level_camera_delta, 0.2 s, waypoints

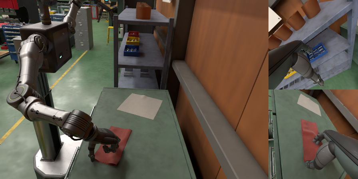R -112 607 544, -5 100 -5, 73 7 68, 85, tips 18 11 148, 27 115 147, 7 112 147, -12 48 78, -25 47 71. L -248 210 1699, 0 100 0, -100 0 2, 114, tips 18 13 147, 25 -124 148, 5 -125 149, -15 -125 145, -33 -123 122. Camera 1707, 2 47 88, 100 -5 0

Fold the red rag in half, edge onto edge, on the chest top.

R497502497500500501503t500498500i501499501m501501502l500500500 L500500500t500500500
